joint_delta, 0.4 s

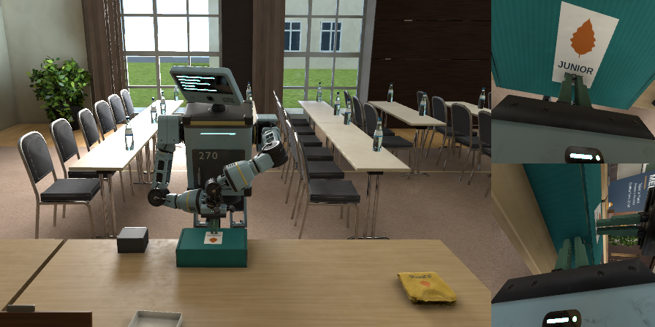R joints 22 15 -78 108 -54 -82 -10, 340 -10 59, 93 0 -37, 37 1 93, 8. L joints 101 6 -116 89 90 -65 83, 413 -8 101, -1 1 -100, -1 -100 -1, 8. Torso joints 498. Base. Camera 2158 99 941, -96 2 -29, 2 100 1

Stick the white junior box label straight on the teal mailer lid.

R501500501500502501499501 L500502497515493502514501 B500500500
